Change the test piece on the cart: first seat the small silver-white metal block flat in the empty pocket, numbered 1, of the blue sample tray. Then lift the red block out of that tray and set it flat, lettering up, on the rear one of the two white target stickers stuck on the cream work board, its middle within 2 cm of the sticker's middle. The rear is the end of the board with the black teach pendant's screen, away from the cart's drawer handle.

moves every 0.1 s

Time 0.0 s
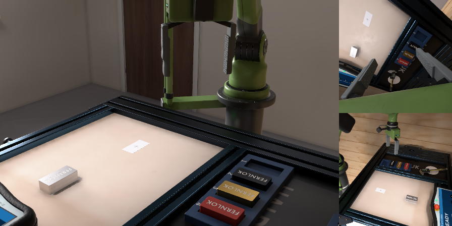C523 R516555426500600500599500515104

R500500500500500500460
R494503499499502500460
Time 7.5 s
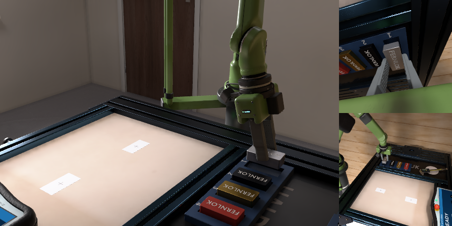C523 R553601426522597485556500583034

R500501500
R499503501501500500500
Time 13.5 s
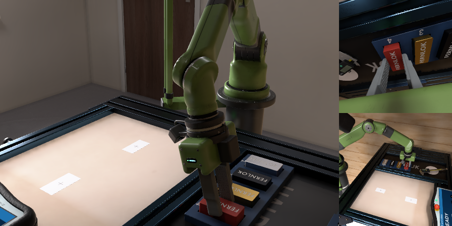C523 R526605388521597485556500583033

R483484505500510500500
R475487508500515500500
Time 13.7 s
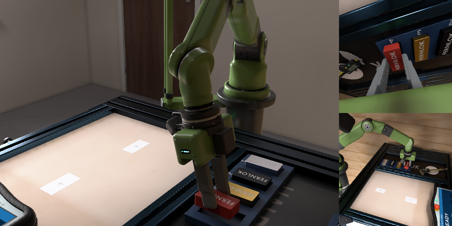C523 R523602389520597484561500579033

R470491510500517500500
R467493511500519500500
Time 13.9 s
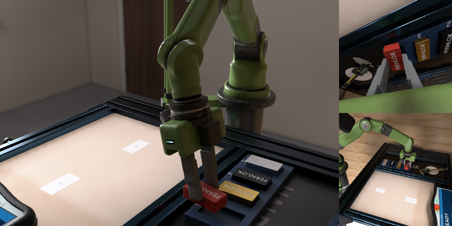C523 R517600391518597482570500571033

R468494512500520500500
R467495512500520500500
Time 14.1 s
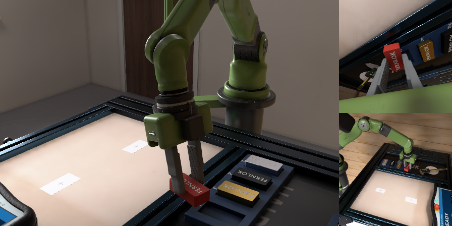C523 R511599394516597479579500561033

R466497511500520500500
R465498511500520500500
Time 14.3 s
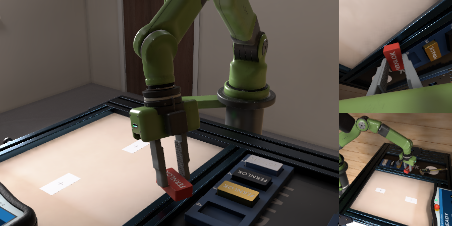C523 R504598396513597477587500549033

R466499511500520500500
R466499512500520500500
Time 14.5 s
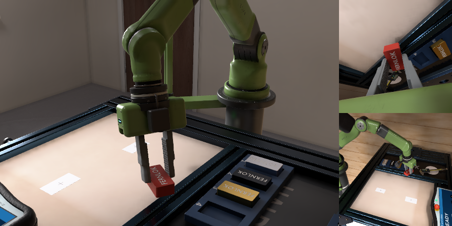C523 R497598398510596476593500536033

R467499512500520501500
R467499512500520501500
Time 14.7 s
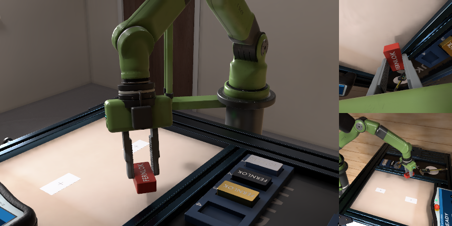C523 R490598400506596474597500523033

R467500512500520500500
R466501512500520500500
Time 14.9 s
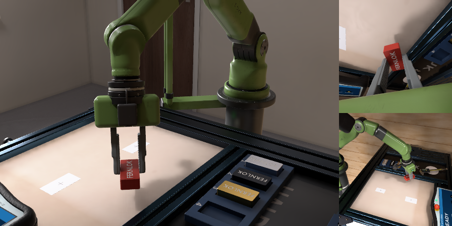C523 R484597403502596474600500509033

R466501512500520500500
R466502512501520500500
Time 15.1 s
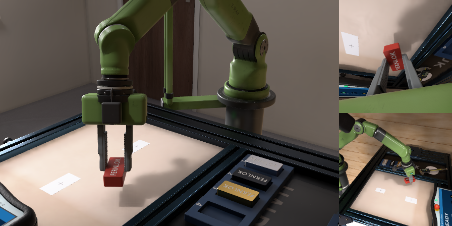C523 R477598405499596474600500495033

R467503512500520500500
R468504512500520501500
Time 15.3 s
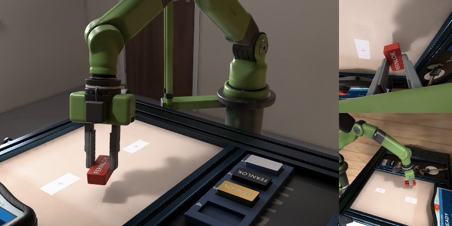C523 R470598408496597475598500481033

R467504512500520501500
R466506512500520500500
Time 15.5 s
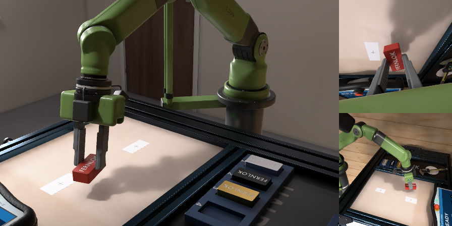C523 R463599410491597475595500468033

R466507512500520500500
R471508511500517500500
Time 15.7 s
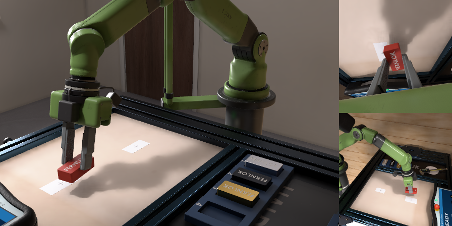C523 R457601412488597477589500454033

R476510509500514501500
R483512506500510500500
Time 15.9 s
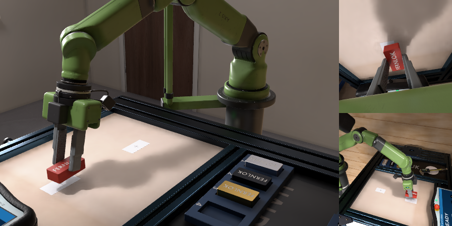C523 R451603414486597478584500446033

R490512502500506500500
R495508500
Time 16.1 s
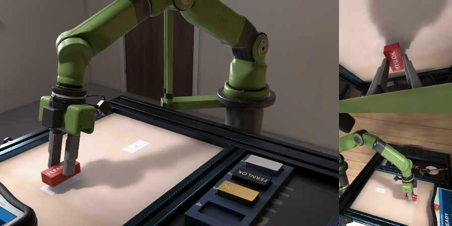C523 R449605415485597479581500441033

R498505499
hold
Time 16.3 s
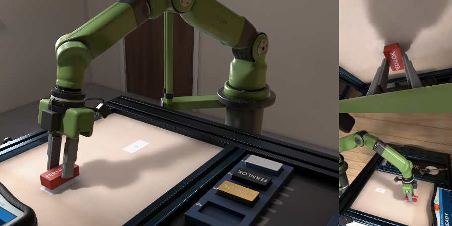C523 R449606415485597479581500441033

R500501500
hold
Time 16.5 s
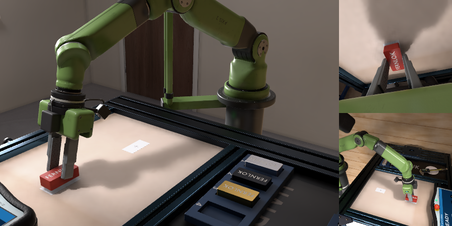C523 R448607415485597479581500441033

hold
hold
R499501500
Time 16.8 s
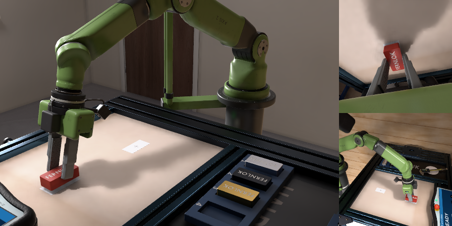C523 R448607415485597479581500441033

R498503500
R498504500
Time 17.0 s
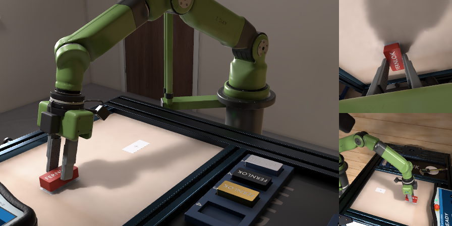C523 R448607415485597479581500441033

R499503500
R499502500
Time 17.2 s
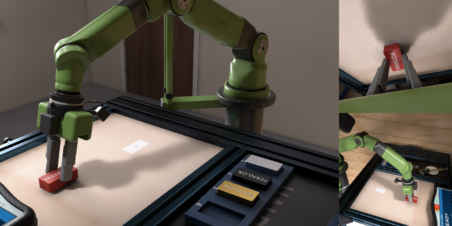C523 R448608415485597479581500441033

R500502500
hold
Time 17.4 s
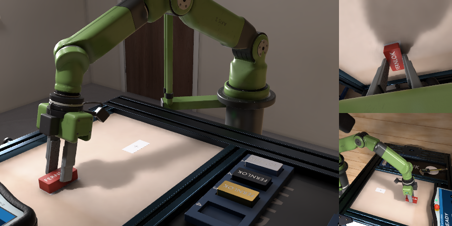C523 R448608415485597479581500441033

hold
hold
R500500500500500501519
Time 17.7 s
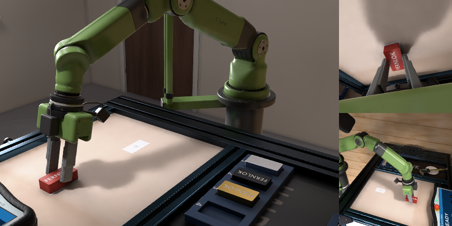C523 R448608415485597479581500441033

hold
hold
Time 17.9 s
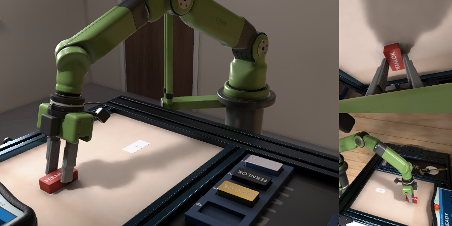C523 R448608415484596479581501441041

hold
hold
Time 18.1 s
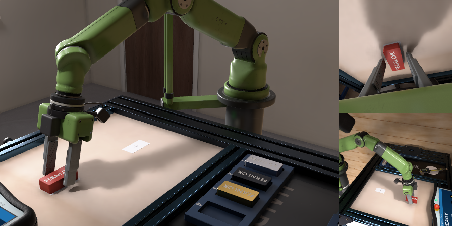C523 R448608415484596479581501441052

hold
R500498500
R500491501
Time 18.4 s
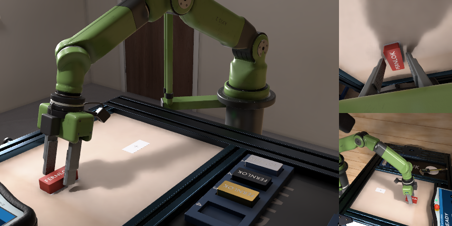C523 R448608415484596479581501441052

R502481503
R506469508
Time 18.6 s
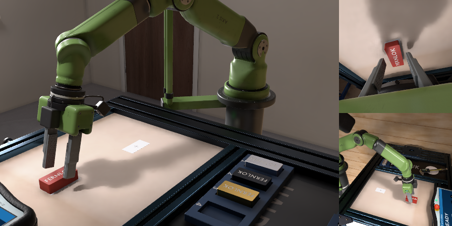C523 R448603416484596479581501441052

R512461514
R516459520
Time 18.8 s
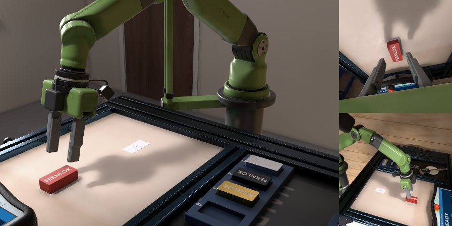C523 R451595419484596479581501441052

R518463524
R515473521500500499500
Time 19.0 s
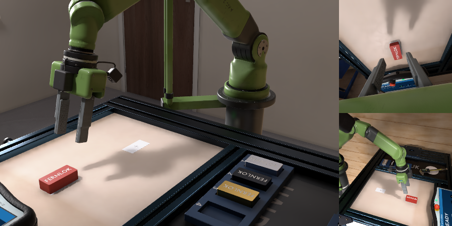C523 R454588424484596479581501441052

R512481516
R507490508
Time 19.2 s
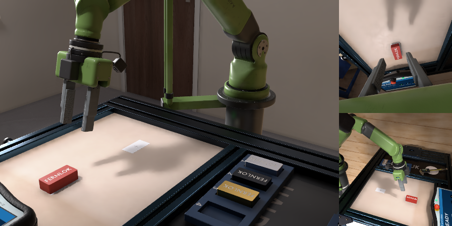C523 R457584426484596478581500441052

hold
hold
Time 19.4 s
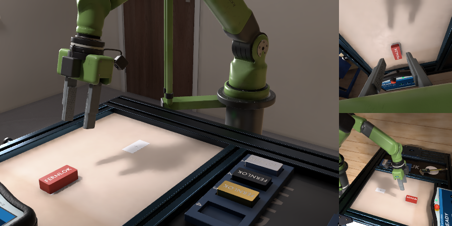C523 R457584427484596479581500441052

R500501500
hold
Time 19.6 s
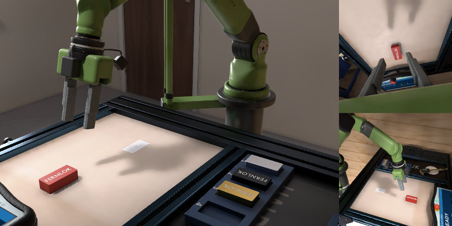C523 R457584427484596479581500441052

hold
hold
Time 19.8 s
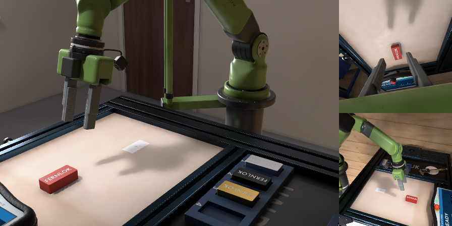C523 R457584427485596479581500441052

hold
hold
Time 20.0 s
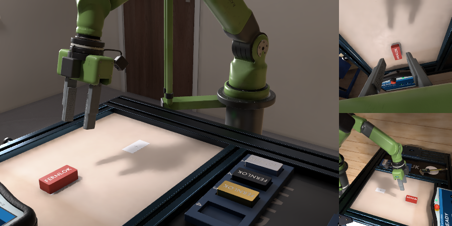C523 R457584427485596479581500441052

done
